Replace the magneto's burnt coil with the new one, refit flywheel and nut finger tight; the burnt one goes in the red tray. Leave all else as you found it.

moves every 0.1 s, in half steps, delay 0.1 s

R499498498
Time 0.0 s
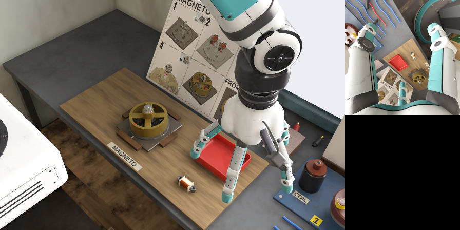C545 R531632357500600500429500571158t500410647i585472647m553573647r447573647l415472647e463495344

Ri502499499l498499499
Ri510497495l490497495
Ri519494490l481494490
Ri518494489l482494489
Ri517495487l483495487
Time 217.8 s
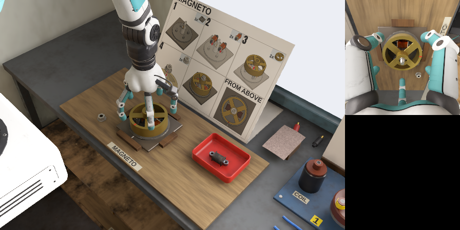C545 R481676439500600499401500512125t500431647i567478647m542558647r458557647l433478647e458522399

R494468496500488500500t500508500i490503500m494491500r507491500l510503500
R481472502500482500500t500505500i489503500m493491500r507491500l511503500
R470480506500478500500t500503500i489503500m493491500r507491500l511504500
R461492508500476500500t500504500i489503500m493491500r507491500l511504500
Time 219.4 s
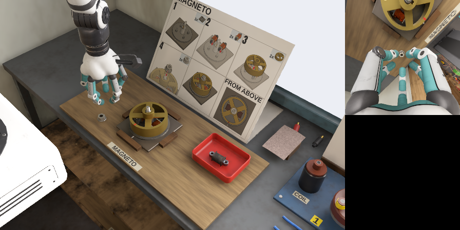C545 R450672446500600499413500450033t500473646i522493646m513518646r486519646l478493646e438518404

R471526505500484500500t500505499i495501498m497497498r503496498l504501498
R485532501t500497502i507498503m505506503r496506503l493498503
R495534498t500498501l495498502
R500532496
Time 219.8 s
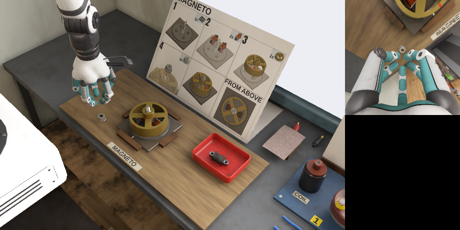C545 R445679447500600499418500443028t500476646i520493645m512517645r488517645l480494645e436523409

R500528496r498502501
R501522497
R501520497
R501516497
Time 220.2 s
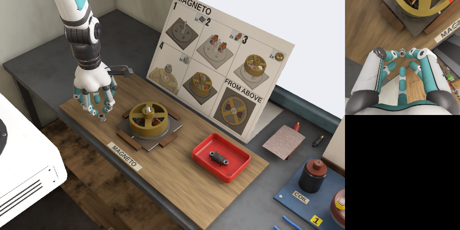C545 R445685447500600499418500443033t500475646i523493646m515519646r486520647l477492646e437528411

R499514498
R499510498
R501508497
R501506497
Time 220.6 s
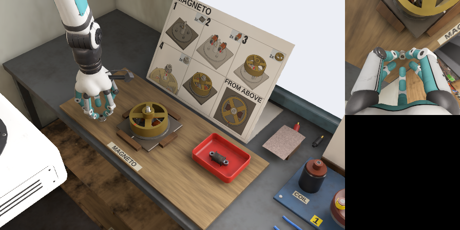C545 R445688447500600499418500443033t500475646i523493646m515519646r486520647l477492646e437530413

R501506497
hold
hold
hold
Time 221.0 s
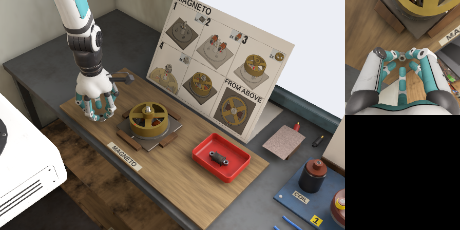C545 R445689447500600499418500443033t500475646i523493646m515519646r486520647l477492646e438531413

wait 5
R499504498t500503500i498501500m498498500r502498500l502501500
R499508498t500502499i497501499m498498499r502497499l503501499
R498510496t500505498i493502497m495494497r505493497l507503497
R501512497t500501500i499500500m499499500r500499500l501500500
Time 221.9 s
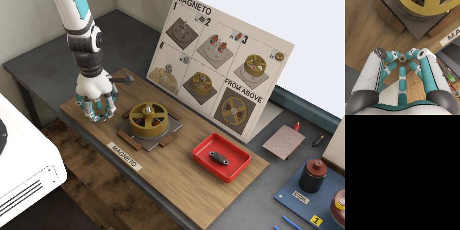C545 R445691447500600499418500443028t500477646i521493646m513518646r487518646l479493646e438532414

R501510497t500501500i498500499m499498499r501498499l502501499
R501508497t500498502i503499502m501502502r498502502l497499502
R499506498t500501500i500500501m499500500r501499500l501500500
R499504498t500504498i495502498m497496498r504495498l505502498
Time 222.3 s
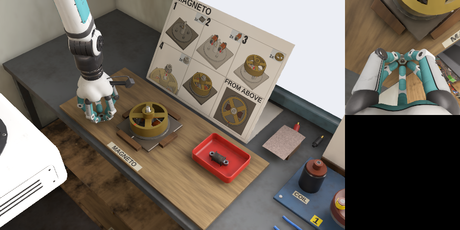C545 R445693447500600499418500443026t500478646i520493646m512517646r488516646l480494646e438534415

R500504496t500501500i501500501m501501501r499501501l499500501
R500504496t500499501r498503501
hold
hold
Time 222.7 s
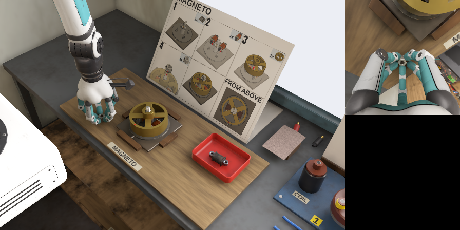C545 R445695447500600499418500443025t500479646i520494647m512517646r488517646l480494646e438535415

Rt500499500
hold
Rt500502500i498501500m499498500r501499500l502500500
Rt500505500i495502500m497496500r503496500l505501500
Ri494502500m497496500
Rt500505500i494502500m497495500r503496500l505502500
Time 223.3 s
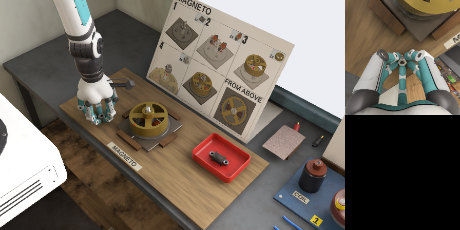C545 R445694447500600499418500443020t500482647i517495647m511515647r489515647l483494647e438535415

Rt500505500i494502500m496495500r503496500l505502500
Rt500501500i497501499m498498499r501499499l502501499
Rt500503498i493502496m496494496r504495497l506502496
Rt500505496i491503494m494492494r505493495l509503494
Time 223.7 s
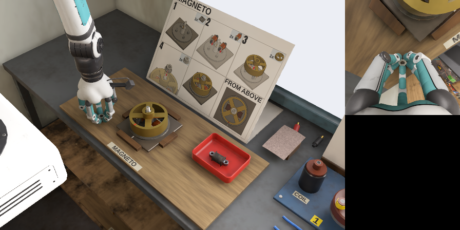C545 R445694447500600499418500443017t500484647i515495648m510513648r490514647l484495647e438535415

Rm495493495
hold
Rl507503496
hold
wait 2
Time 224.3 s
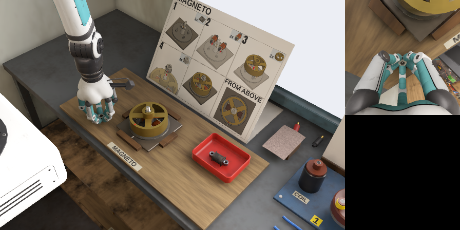C545 R445695447500600499418500443016t500484646i515495647m509513647r490513646l485494646e438535415

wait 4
R501496497
R501492497
R501490497
R499492498
R499492498
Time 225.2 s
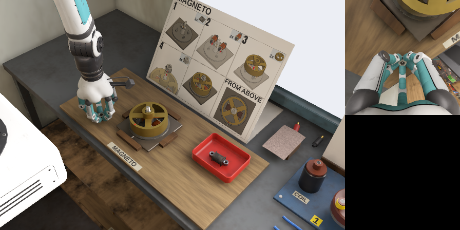C545 R445693447500600499418500443016t500484646i515495647m509513647r490513646l485494646e438534415

R501492497
R501490497
R501490497
R499492498
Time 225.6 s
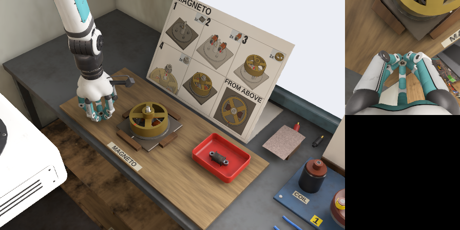C545 R445692447500600499418500443016t500484646i515495647m509513647r490513646l485494646e438533414

R499492498
hold
hold
Rt500504498i492502496l507504496
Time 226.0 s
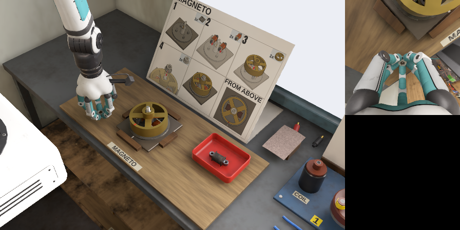C545 R445691447500600499418500443016t500484646i515495647m509513647r490513646l485494646e438532414

hold
hold
R500494496
R500490496
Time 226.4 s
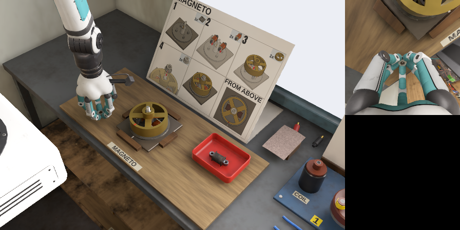C545 R445691447500600499418500443016t500484646i515495647m509513647r490513646l484495646e438532414

R499486498
R499484498
R501480497
R501478497
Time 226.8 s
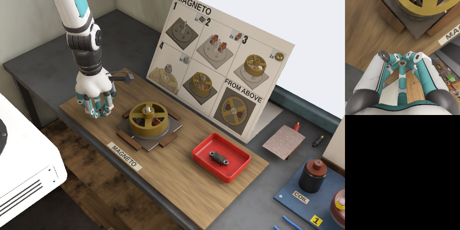C545 R445688447500600499418500443016t500484646i515495647m509513647r490513646l484495646e437529412

R499476498
R499472498
R501468497
R503468496
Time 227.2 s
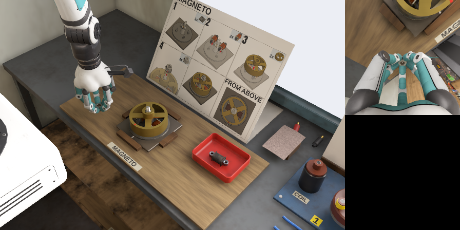C545 R445682447500600499418500443016t500484646i515495647m509513647r490513646l484495646e437525410

R507466497
R513466496
R524470490
R534476488
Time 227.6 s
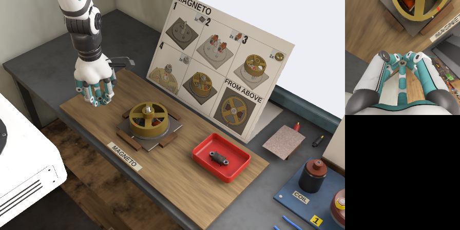C545 R448675446500600499418500443016t500484646i515495647m509513647r490513646l484495646e438520406

R540482487m494494496r504493496
R543486488
R545488487
R543488488
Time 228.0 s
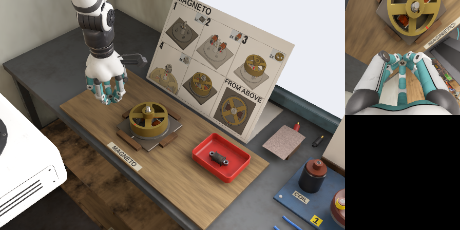C545 R457672444500600499418500443016t500484646i515495647m509513647r490513646l484495647e443518403

R543488488
R543490488
R542490486
R540488487
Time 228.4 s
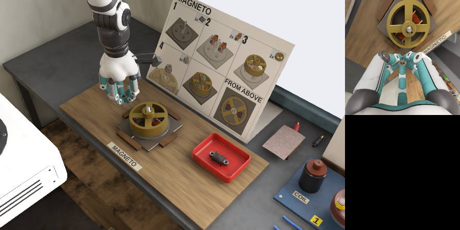C545 R466671442500600499418500443016t500484646i515495647m509513647r490513646l484495647e448517400

R539488488
R537490489
R533492491
R531492490
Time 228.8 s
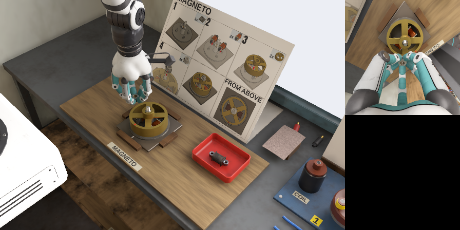C545 R475669440500600499418500443016t500484646i515495647m509513647r490513646l484495647e453516397

R528494489
R526498490
R521502492
R515504495
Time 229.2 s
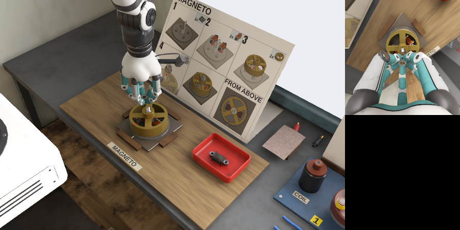C545 R480669438500600499418500443016t500484646i515495647m509513647r490513646l484495647e456516396

R509508496
R503510496
R501510497
R499508498
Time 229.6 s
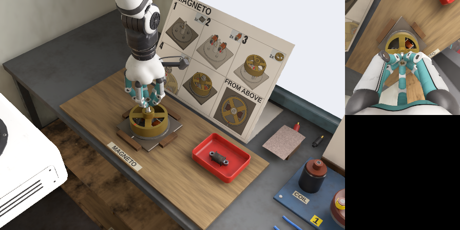C545 R481671438500600499418500443016t500484646i515495647m509513647r490513646l484495647e457518397

R498504496
R499502498502498499500
R501502497
R501502497
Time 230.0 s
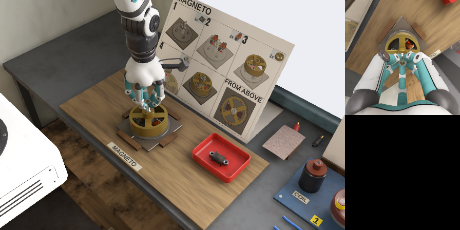C545 R481672438500600500419500442016t500484646i515495647m509513647r490513646l484495647e457519397

hold
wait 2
Rt499504498i493503496m495494496r505493495l508503496
hold
hold
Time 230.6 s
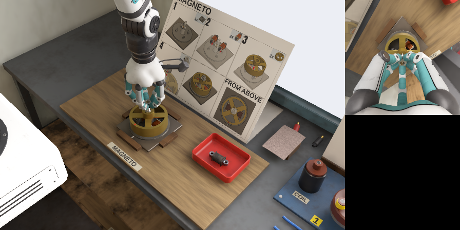C545 R481672438500600500418500442016t500484646i515495647m509513647r490513646l485494647e457519398

hold
hold
R498500496
R497502495
R498502496
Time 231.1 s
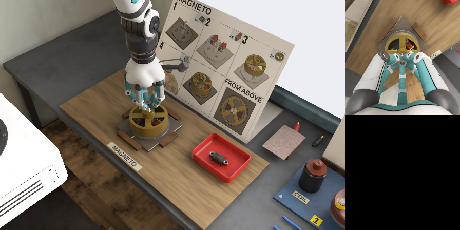C545 R481673438500600500418500442016t500484646i515495647m509513647r490513646l485494647e457519398

R501502497
R501502497
R500502496
R498502496
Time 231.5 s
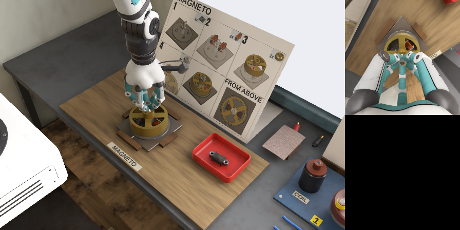C545 R481674438500600500418500442016t500484646i515495647m509513647r490513646l485494647e457520398

R498502496
R501502497
R501502497
R499502498
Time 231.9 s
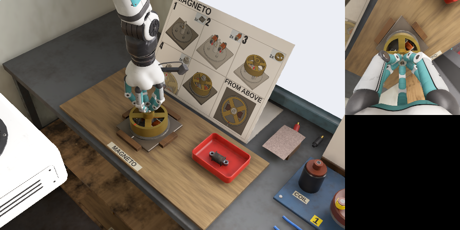C545 R481674438500600500418500442016t500484646i515495647m509513647r490513646l485494647e458520398

R499502498
hold
hold
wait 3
Rt499504498i492502496m496493496r505494496l507505496
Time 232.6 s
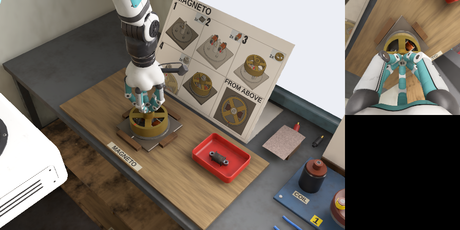C545 R481675438500600500418500442016t500484646i515495647m509513647r490513646l485494647e458521399

hold
hold
hold
R501500497
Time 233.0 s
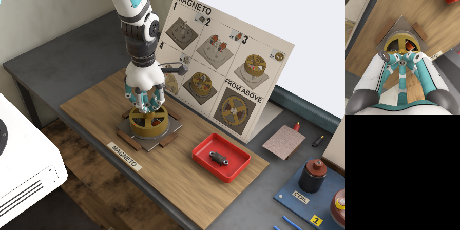C545 R481675438500600500418500442016t500484646i515495647m510512647r490513646l484495647e458521399

R501502497
R501502497t499504498i493503496m495494496r505493496l508503496
R499502498
hold
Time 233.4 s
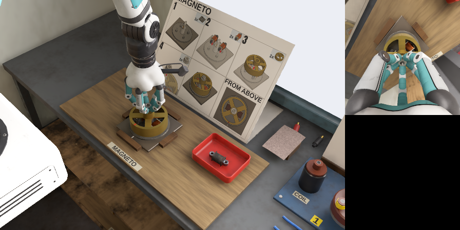C545 R481676438500600500418500442016t500484646i515495647m510512647r490513646l484495647e458522399

R500500496
R500502496
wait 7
R499502498500530500500
R499500498500560500500
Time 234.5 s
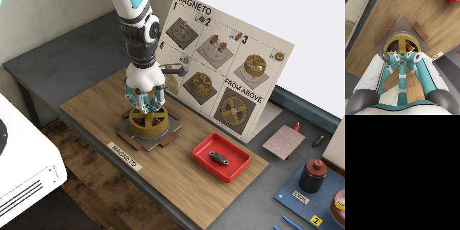C545 R481676438501600500417500444016t500484646i515495647m510512647r490513646l484495647e458522399

R501500497500570500500t499504498i494503497m494495496r504493496l509503495
R501502497501570502500
R500502496501570502500
R500500496500570500500
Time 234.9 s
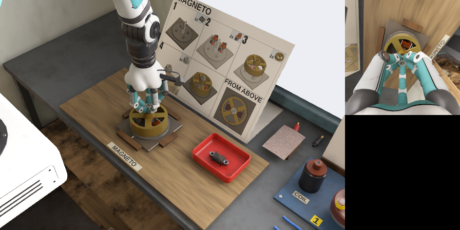C545 R481676438500600500400500493016t500484646i515495647m510513647r490513646l485495646e458522399

R498502496500570500500t499504498l508502496
R498502496500570500500
R500500496500570500500
R500502496500568500500
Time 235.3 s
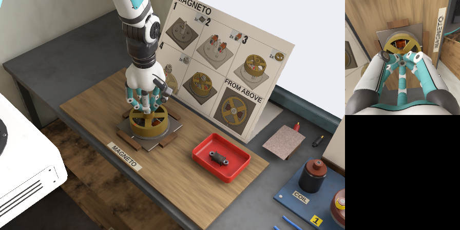C545 R481676438500600500410500544016t500484646i515495646m510513646r490513646l485495646e458522399

R500502496500568500500
R500502496500570500500
R500502496500570500500
R500500496500570500500
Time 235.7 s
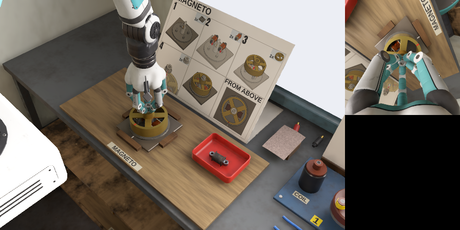C545 R481676438500600500444500583016t500484646i515495646m509513646r490513646l485495646e458522399

R500502496500570500500
R500502496500570500500
R500502496500568500500
R500502496500568500500
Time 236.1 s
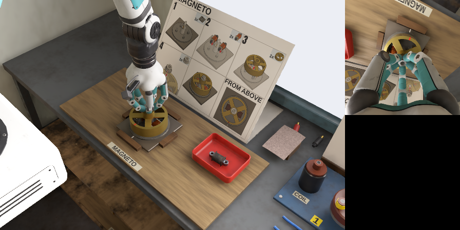C545 R481676438500600500493500600016t500484646i515495646m510513647r490513646l485495646e458522399

R500502496500570500500
R500502496500570500500
R500502496500570500500
R500502496500570500500
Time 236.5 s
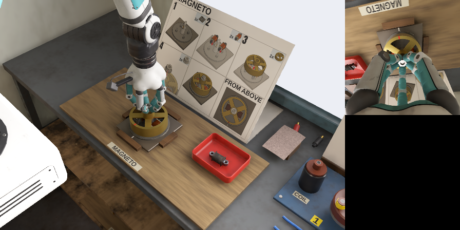C545 R481676438500600500544500590016t500484646i515495646m510513646r490513646l485495646e458522399

R500502496500568500500
R500502496500568500500
R500502496500570500500
R500502496500570500500
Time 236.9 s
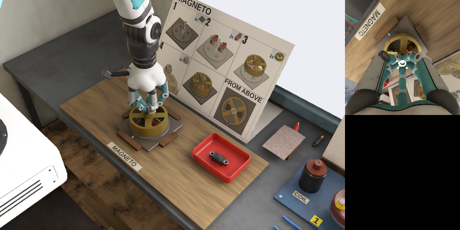C545 R481676438499600500583500556016t500484646i515495646m510513646r490513646l485494646e459522399

R500502496500568500500
R498502496500568500500
R498502496500570500500
R498502496500570500500
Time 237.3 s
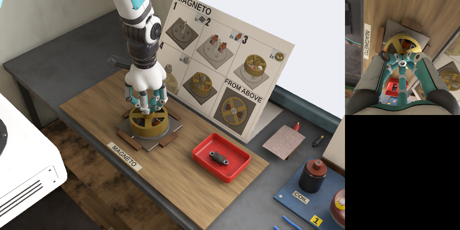C545 R481676438499600500600500508016t500484646i515495646m509513646r490513646l485495646e459522399

R498502496500570500500
R500500496500568500500
R500502496500568500500
R499502498500570500500t499504498i495503497m493495496r504492495
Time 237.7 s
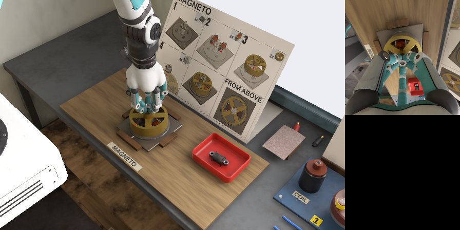C545 R481676438500600501590500457016t500484646i515495647m510513646r490513646l485494646e458522399

R499500498500570500500
R499500498500568500500
R499502498500568500500
R499502498500570500500
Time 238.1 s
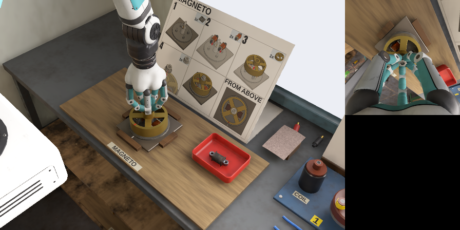C545 R481676438500600501556500417016t500484646i515496646m509513646r490513646l485494646e458522399

R499500498500570500500
R499500498500564500500
R499502498500540500500t499504498i495502498r505493496l508504495
hold
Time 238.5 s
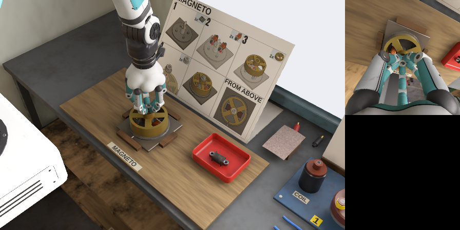C545 R481676438500600500511500401016t500484646i515496646m509513646r490513646l485494646e458522399

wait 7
Rt500502499i497501499m497497498r503496498l504502498
Rt500501500i499500500m500499500r500499500l501500500
Rt500499500i501500500m500501500r499500500l499500500
Rm500501500r499501500
Rt500499500i501500500m500501500l499500500
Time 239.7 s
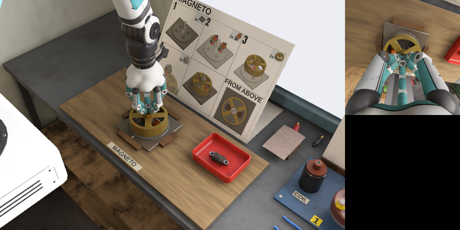C545 R481676438501600500509500400019t500483646i516495647m510514647r489514647l483494647e458522399

Rt500498500i502499500m501501500l499500500
Rt500495500i505498500m503504500r498504500l495498500
Rt500496500i506498500
R501498497r498502500l497499500
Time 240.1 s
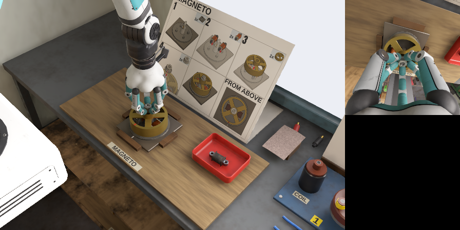C545 R481677438500600500509500400026t500479646i520494646m512517647r487517646l480493646e458522399

Rt500499500m501502500
Rt500499500l499500500
Rr500501500
hold
Rt500499500
hold
R500498496500480500500
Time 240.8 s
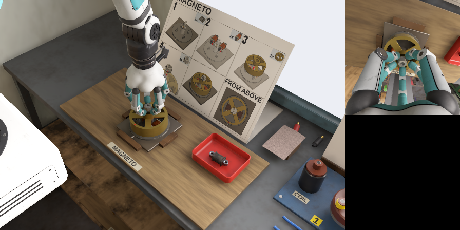C545 R481677438500600500509500400030t500477646i522493646m513519647r486519646l478493646e458522399

R500498496500440500500
R501498497500412500500
R499498498500400500500
R499498498500398500500
